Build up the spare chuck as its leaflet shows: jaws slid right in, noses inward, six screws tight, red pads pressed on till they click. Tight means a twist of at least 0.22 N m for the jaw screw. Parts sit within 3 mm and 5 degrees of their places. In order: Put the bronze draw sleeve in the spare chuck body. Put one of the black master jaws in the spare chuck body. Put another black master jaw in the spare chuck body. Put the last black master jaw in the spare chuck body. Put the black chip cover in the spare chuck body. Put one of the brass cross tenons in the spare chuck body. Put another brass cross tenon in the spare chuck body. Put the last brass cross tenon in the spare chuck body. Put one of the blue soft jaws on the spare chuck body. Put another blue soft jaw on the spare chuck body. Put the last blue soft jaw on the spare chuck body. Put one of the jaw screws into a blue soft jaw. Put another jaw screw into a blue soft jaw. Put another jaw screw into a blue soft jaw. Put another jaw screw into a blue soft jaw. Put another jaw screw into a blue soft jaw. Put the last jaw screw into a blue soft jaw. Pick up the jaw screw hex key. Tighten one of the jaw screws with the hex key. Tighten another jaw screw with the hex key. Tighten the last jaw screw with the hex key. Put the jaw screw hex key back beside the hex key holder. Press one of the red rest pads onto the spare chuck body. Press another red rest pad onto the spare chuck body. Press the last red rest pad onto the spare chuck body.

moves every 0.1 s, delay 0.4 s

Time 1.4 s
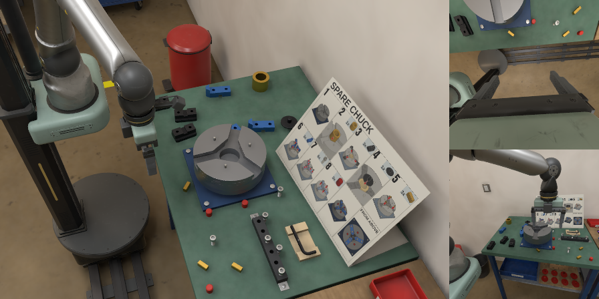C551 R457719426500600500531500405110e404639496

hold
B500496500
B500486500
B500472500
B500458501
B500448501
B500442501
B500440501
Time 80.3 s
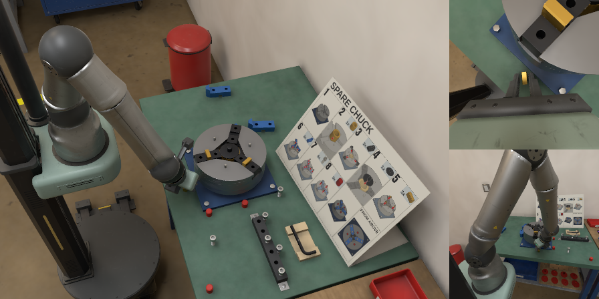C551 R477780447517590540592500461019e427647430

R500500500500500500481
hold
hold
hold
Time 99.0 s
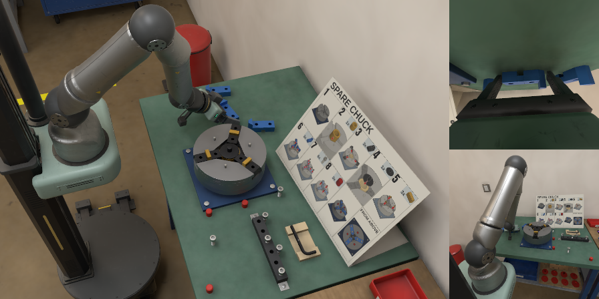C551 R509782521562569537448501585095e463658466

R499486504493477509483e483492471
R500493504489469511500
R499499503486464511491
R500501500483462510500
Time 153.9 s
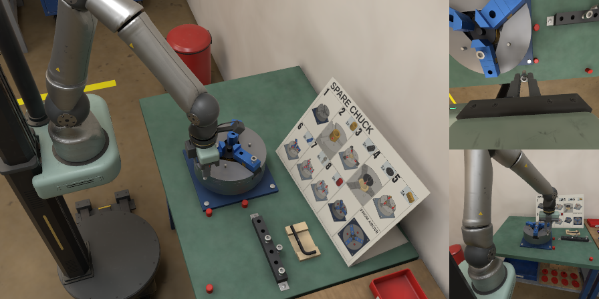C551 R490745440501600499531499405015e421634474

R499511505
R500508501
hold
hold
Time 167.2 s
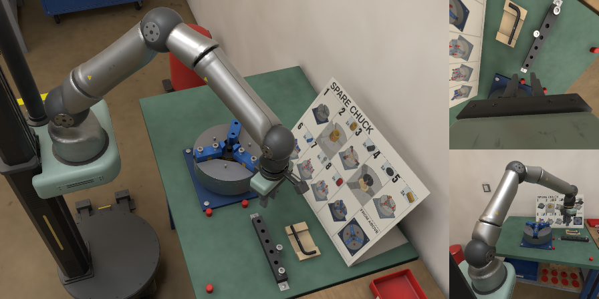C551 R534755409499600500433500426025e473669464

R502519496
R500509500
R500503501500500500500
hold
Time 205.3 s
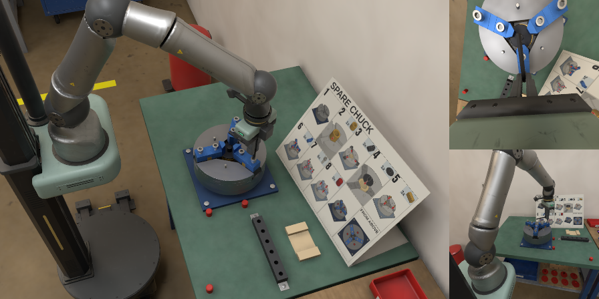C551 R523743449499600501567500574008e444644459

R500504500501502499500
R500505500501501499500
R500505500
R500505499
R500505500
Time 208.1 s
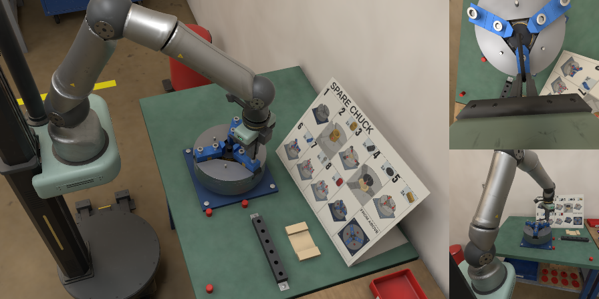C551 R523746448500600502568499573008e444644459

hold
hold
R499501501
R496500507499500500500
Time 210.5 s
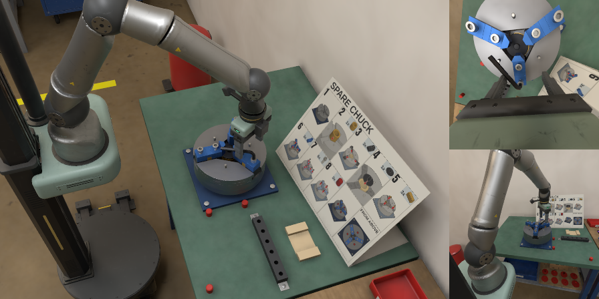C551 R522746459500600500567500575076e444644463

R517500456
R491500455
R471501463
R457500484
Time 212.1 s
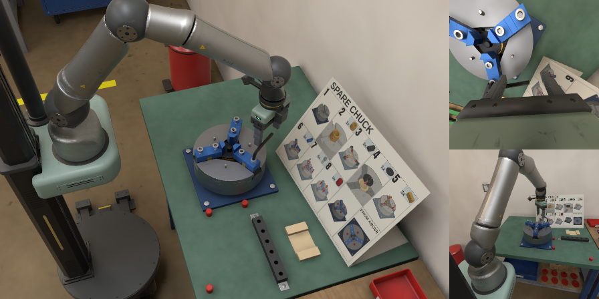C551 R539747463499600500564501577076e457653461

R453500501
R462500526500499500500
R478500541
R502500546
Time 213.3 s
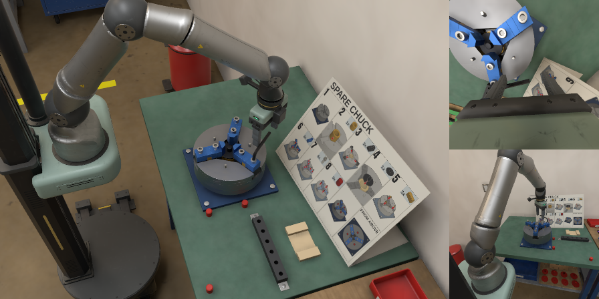C551 R538747464500600500563500578076e456652461

R453500497
R460500517
R474500529
R489500531
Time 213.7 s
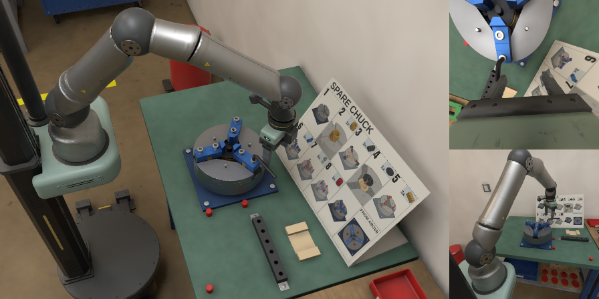C551 R537747447500600500562500578075e454652455

R499500525
R504500516
R504501508
R503500498
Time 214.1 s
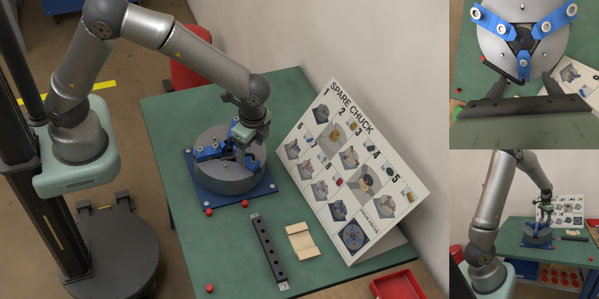C551 R520747454501600500561500579076e441643460

R503500489500499500490
R503500478
R504501473500500500475
R503501478
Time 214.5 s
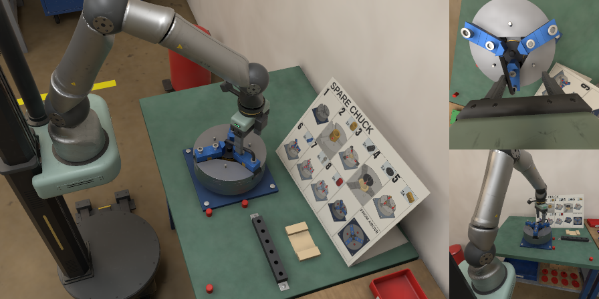C551 R521747460500600499561500579076e442643461

R501500488
R500500495
hold
hold
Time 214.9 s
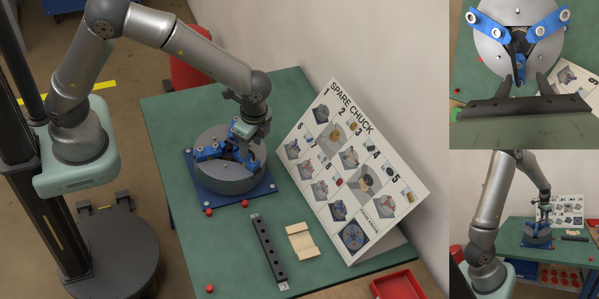C551 R522748450500600500561500579040e444645458

R500500501500500500486
hold
R500500500
hold
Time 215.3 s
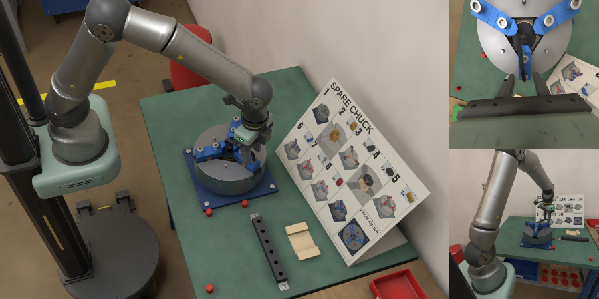C551 R523748448500600500561500579040e444645457

hold
hold
hold
hold
R501500500500500500474
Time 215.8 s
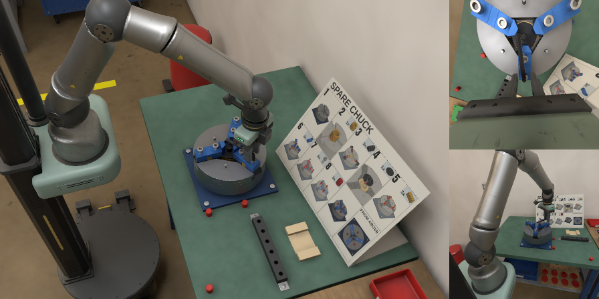C551 R522748448500600500561500579026e444645457

hold
R500500500
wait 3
R500499501500510500500
R500499501501520501500
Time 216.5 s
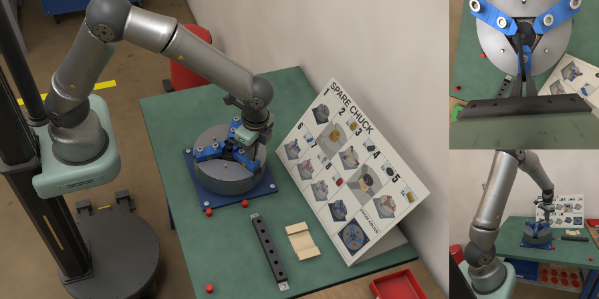C551 R523748448501600499561500579008e444645457

R500499502500523501500
R500499501500524500500
R500499501500525500500
R501499501500524500500
R500499501499515500500
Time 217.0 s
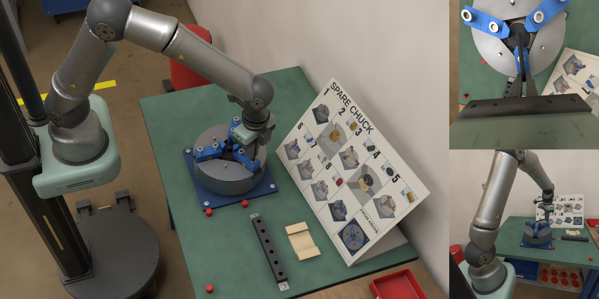C551 R523747449500600500577500563008e445645458

hold
R499499501499503501500
hold
hold
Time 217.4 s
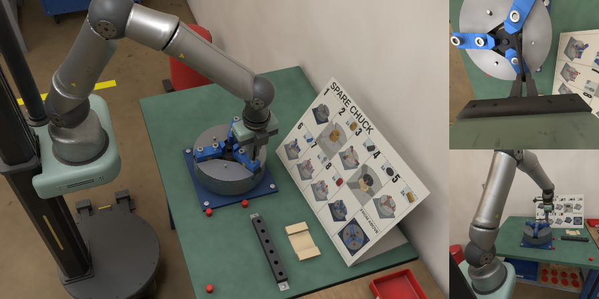C551 R523747449501600500592499539008e445645460

R499499500500493501500
R499499499500484501500
R500499499500488500500
R500498500
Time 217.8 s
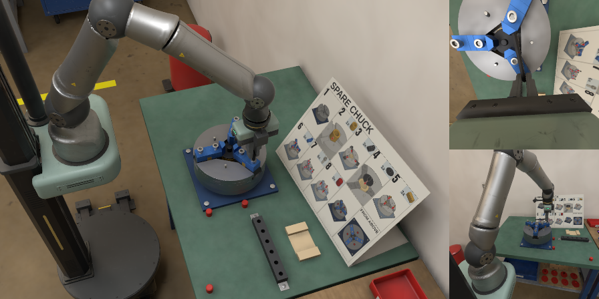C551 R523747449501600500592499539008e445645460

R500492500
R499485502500501500500
R496478509500507500500
R492476517500514500500
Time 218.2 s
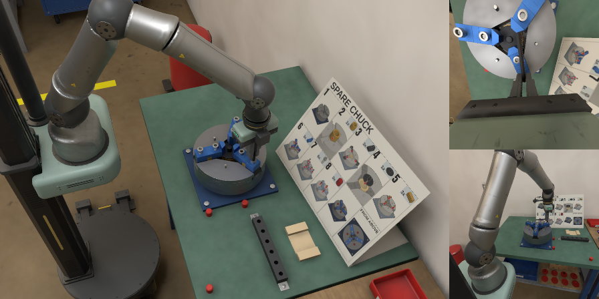C551 R523747449500600500585500552008e445645459

R486482528500523501500
R482492535501530501500
R481497538501532501500
R482499536501531500500
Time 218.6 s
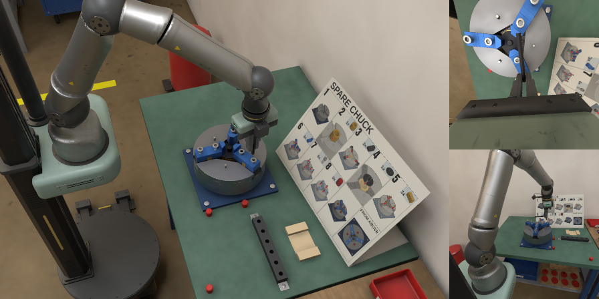C551 R522739453501600500591499542008e440642462

R485507530501526500500
R489514522501519500500
R495515512500510501500
R498512504500503501500
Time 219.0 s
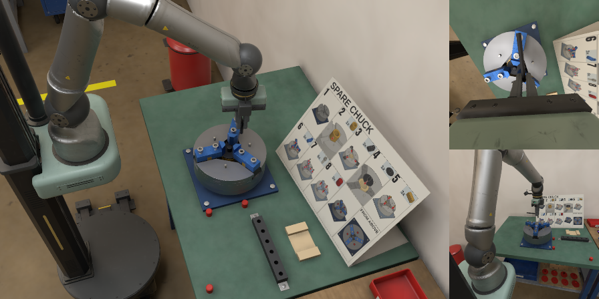C551 R515736467500600501600500503008e434639468

R500507500500501500500
hold
hold
R500500500
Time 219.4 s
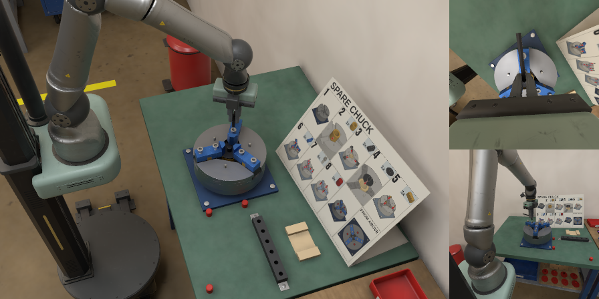C551 R511741475500600501598500479008e432638471

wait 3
R500501500
R501503501500501499500
R501505501
R501505500500500499500
R500505500
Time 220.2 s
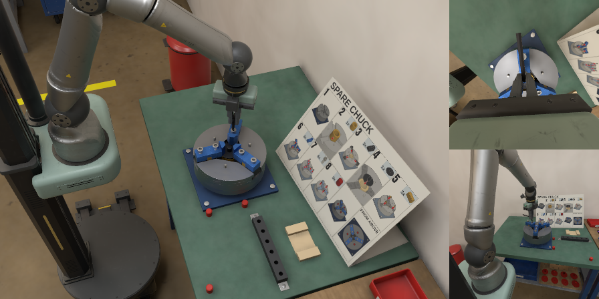C551 R511743475500600501598500479008e433638471

R500505500
R500505500
hold
hold
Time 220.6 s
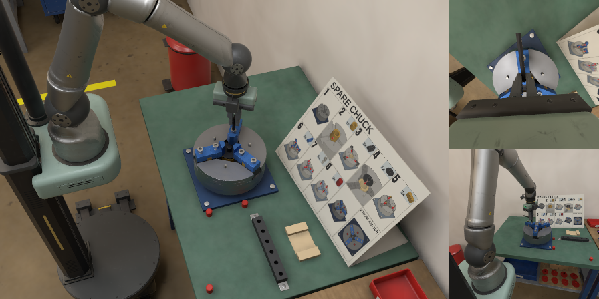C551 R511745475501600501598499478008e434638471

R500500500500500500540
R500500500500500500540
R500500500500500500540
R500500500500500500539
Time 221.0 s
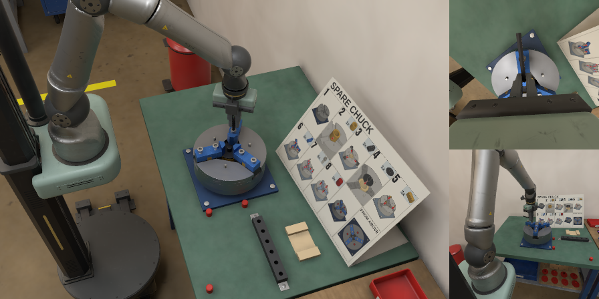C551 R511746475502600501598499478008e434638471

hold
hold
hold
hold
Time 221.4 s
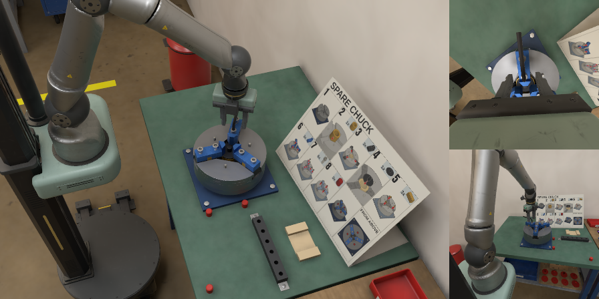C551 R511746475502600501598499478048e434638471

R502500504
R506499511499500501500
R514499516499500502500
R524500518
R533500509
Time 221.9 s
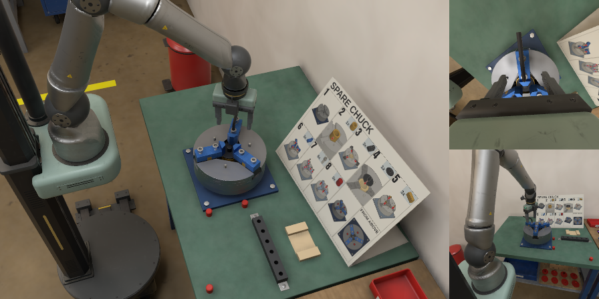C551 R511746475502600501598498478076e434639471

R542500495
R538501476500499500500
R523501460
R500500455
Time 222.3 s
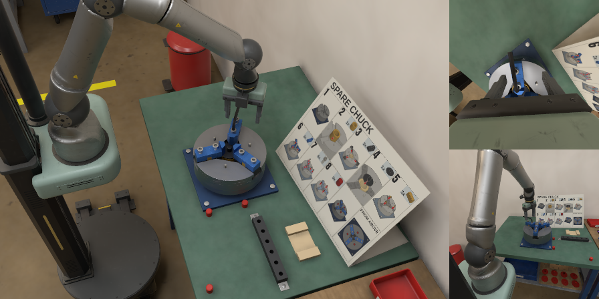C551 R521746481500600500598500478076e443643473

R477500459
R461500476
R453499498
R459500522500499500500
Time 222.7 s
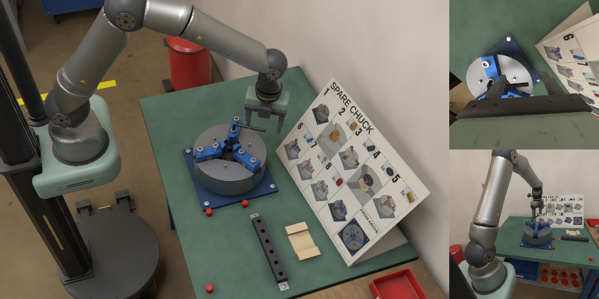C551 R531746467499600500598501479076e450647468

R475500540
R498500546
R521501542
R538501525
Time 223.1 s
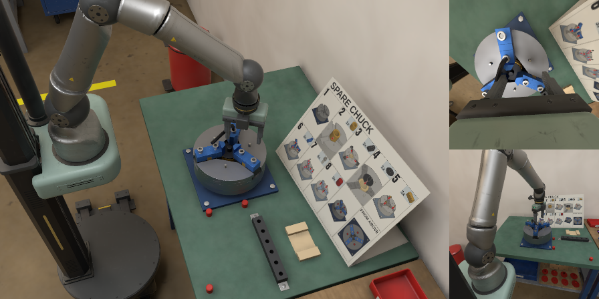C551 R513746465501600500598500479076e436640468

R547501504500499500500
R541500481
R527500462
R504500454
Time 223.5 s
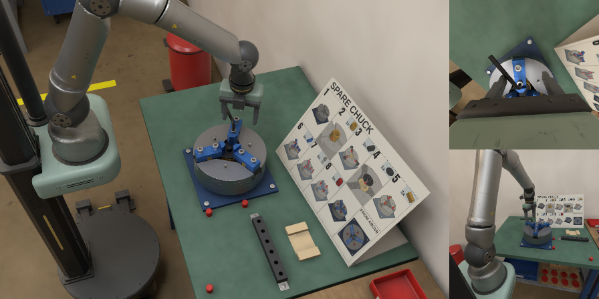C551 R520746481500600500598500480076e442642473

R480501457500499500500
R463500473
R454499495
R458500518
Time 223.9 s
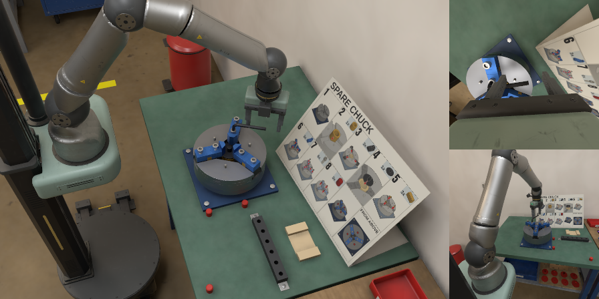C551 R531746468500600500598500481076e450647468

R471500538500499500500
R494500546
R518500544
R536501529
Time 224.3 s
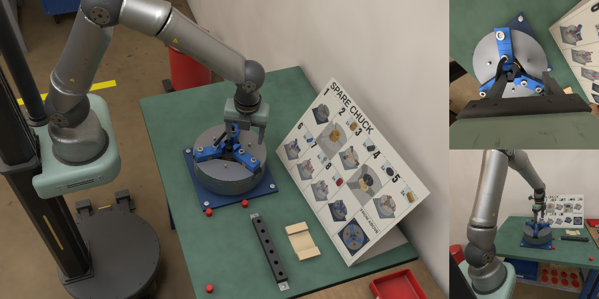C551 R514746464500600500598500482076e437640467

R546501507
R543501483500499500500
R530501463
R508500455
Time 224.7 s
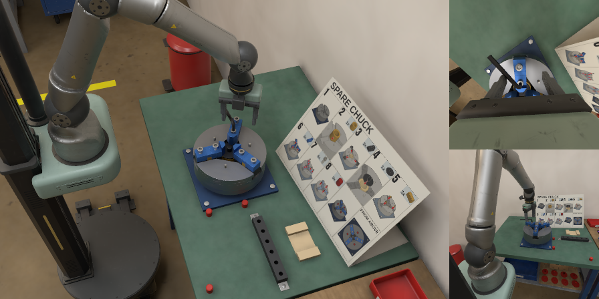C551 R519746482500600500598500482076e442642472

R484500456
R466500470
R454500491
R456499515500499500500
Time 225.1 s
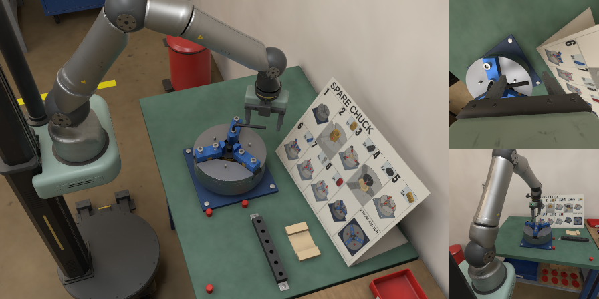C551 R531747469499600500599501483076e451648467

R468500536
R490500545
R514500545
R533501531500499501500
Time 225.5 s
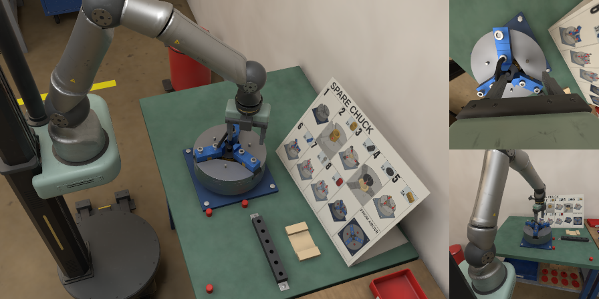C551 R516747462500600500599500483076e441642466

R546501512
R544501488
R533501467
R512500455500500499500
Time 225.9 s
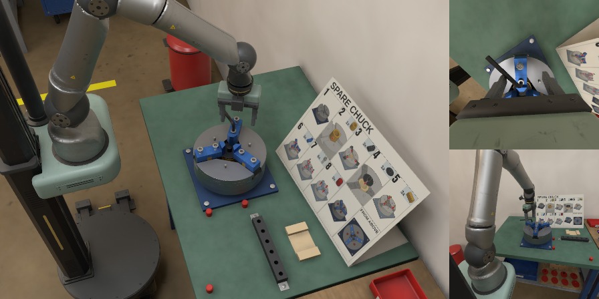C551 R518747481500600500599500485076e441642472

R488500454
R468499467500499499500
R455500487
R455500511
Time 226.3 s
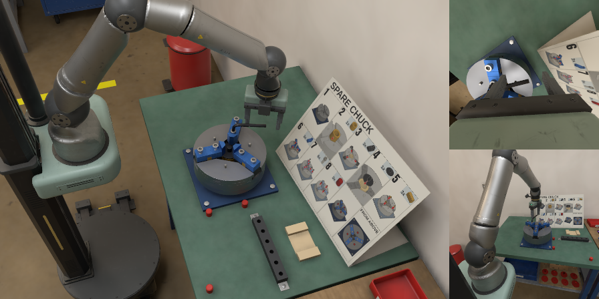C551 R532747470499600500599501485076e451648467

R465500533
R484500543
R504500541500499501500
R517501531
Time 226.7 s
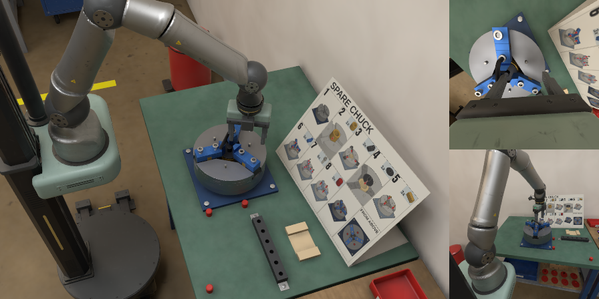C551 R515747464501600500599499486076e438640466

R522501519
R519500509
R513500502
R505500498
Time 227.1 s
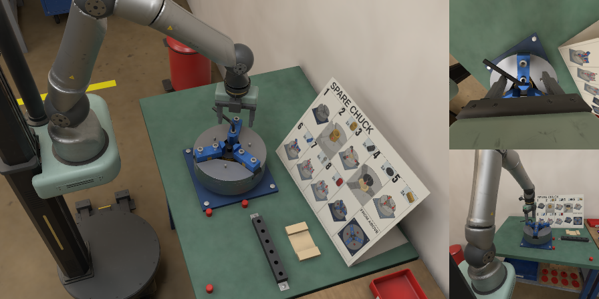C551 R514747480500600500599500487076e438640471

R496500494
R487500489500500499490
R479501484
R480500485500500500465
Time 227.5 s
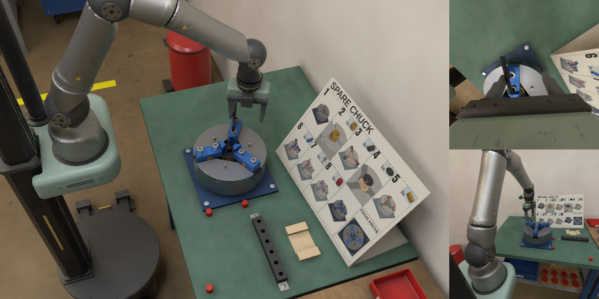C551 R520747482500600500599500487076e443643471

R487500490
R494501495
hold
R499500500
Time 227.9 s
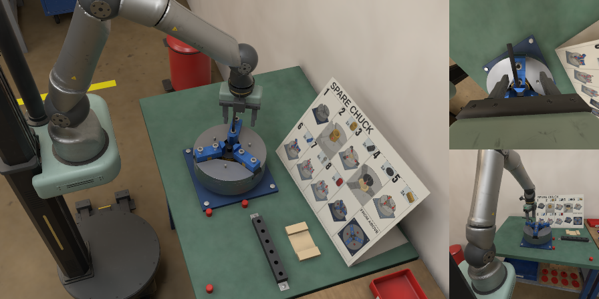C551 R514747477500600500599500487052e439640470

R500500500500500500486
hold
R500500500
hold
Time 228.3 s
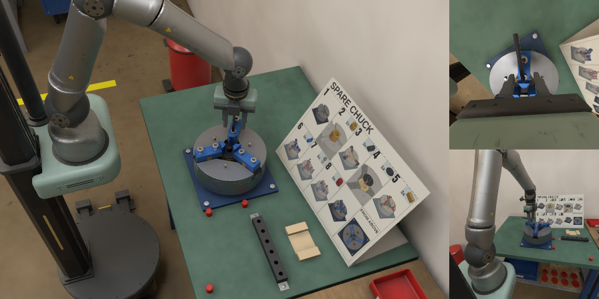C551 R511748475500600500599500487040e436639470

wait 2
R499500500500497500500
R499500500500495500474
R499500500500496500500
hold
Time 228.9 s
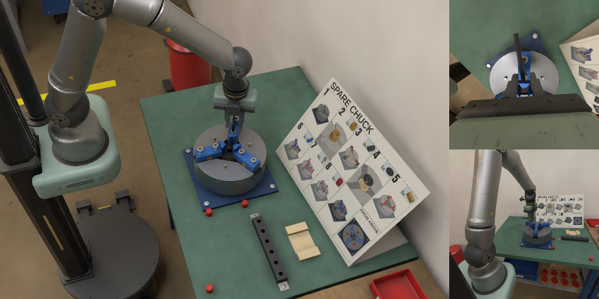C551 R511748475500600500599500487026e436639470

hold
hold
hold
R499500497
